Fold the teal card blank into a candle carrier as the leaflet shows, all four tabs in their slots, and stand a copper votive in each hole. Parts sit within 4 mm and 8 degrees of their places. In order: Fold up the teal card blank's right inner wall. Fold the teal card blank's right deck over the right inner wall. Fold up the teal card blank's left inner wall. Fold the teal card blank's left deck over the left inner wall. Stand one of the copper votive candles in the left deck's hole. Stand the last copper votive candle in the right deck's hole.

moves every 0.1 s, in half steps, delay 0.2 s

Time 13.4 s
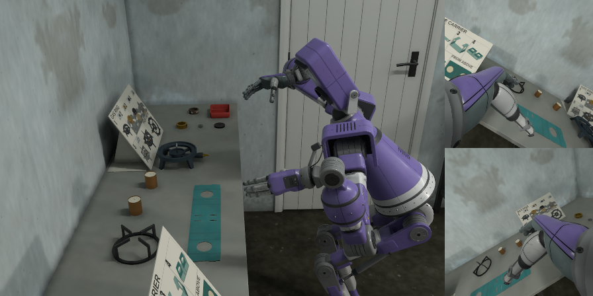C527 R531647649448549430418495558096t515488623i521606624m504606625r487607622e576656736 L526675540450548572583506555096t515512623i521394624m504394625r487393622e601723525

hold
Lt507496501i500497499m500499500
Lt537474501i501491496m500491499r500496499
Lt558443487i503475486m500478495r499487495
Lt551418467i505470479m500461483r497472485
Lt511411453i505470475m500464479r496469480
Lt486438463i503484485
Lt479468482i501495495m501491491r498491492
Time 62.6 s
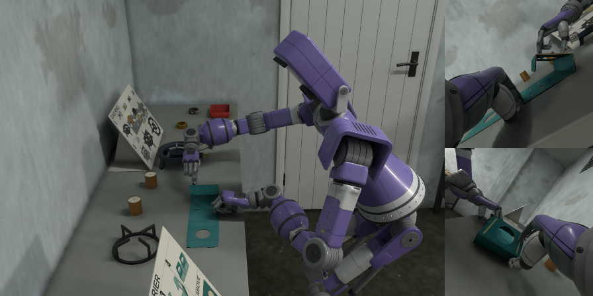C527 R466725619501583445500445417029t515516624i515577625m506543575r490540566e532688681 L488735584434575503575566497000t521456581i517452625m506456574r490460566e570727514

R499502479518500501500e491478502
R498502483512500501500
R498500491i501501500
hold
R498502499
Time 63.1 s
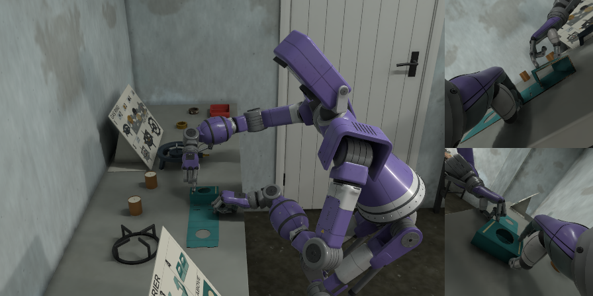C527 R466726614500591459501459409029t515516624i515577625m506543575r490540566e530684681 L488735584434575503575566497000t521456581i517452625m506456574r490460566e570727514

hold
hold
Ri499500500
hold
Ri499499500
Rt500501500
R499502498
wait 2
R499502498
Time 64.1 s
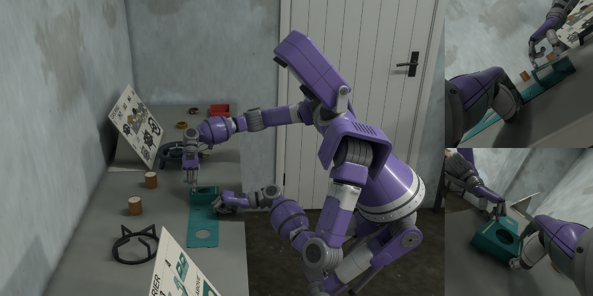C527 R467726614500591459501459409030t515516624i515578625m506543575r490540566e530685681 L488735584434575503575566497000t521456581i517452625m506456574r490460566e570727514

Rt500502500
hold
hold
Ri501499500
R497504497
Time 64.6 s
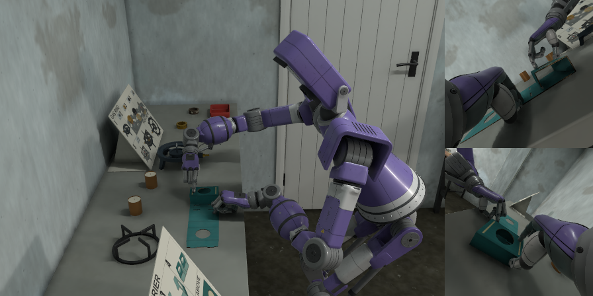C527 R467726614500591459501459409030t515516624i515578625m506543575r490540566e530685681 L488735584434575503575566497000t521456581i517452625m506456574r490460566e570727514

hold
hold
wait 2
Ri500498500
hold
hold
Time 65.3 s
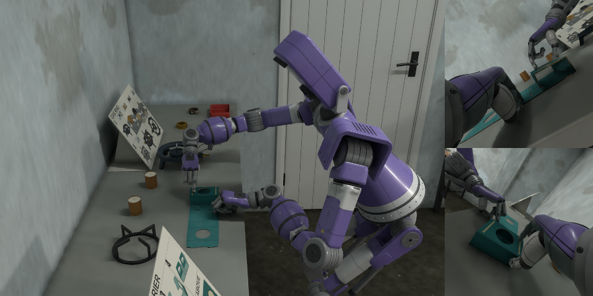C527 R466726613500591459501459409029t515516624i515577625m506543575r490540566e530685680 L488735584434575503575566497000t521456581i517452625m506456574r490460566e570727514

hold
R499502502
Ri499500500
hold
hold
hold
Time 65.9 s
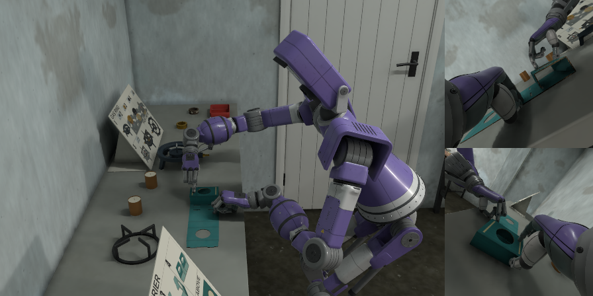C527 R467726614500591459501459409028t515517624i515577625m506543575r490540566e530685681 L488735584434575503575566497000t521456581i517452625m506456574r490460566e570727514

hold
Rt500501499
R498500501
hold
hold
Rt500499501
Ri501500500
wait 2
R498504499
R498504501
hold
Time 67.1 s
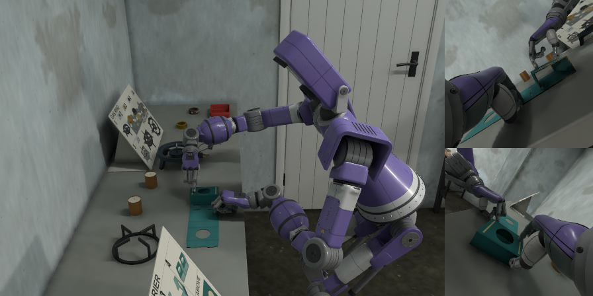C527 R466726614500591459501459409029t515516625i515577625m506543575r490540566e530685681 L488735584434575503575566497000t521456581i517452625m506456574r490460566e570727514

hold
Ri499500500
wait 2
R498504499
R498506499
R498506499
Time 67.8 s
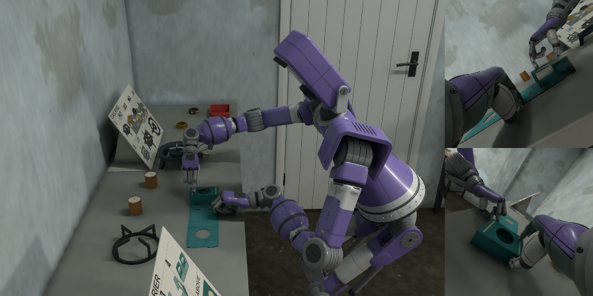C527 R466727614500591459501459409029t515516625i515577626m506543575r490540566e530685681 L488735584434575503575566497000t521456581i517452625m506456574r490460566e570727514

R498506499
R498506499
R498506499
Li502511496
Ri501499500
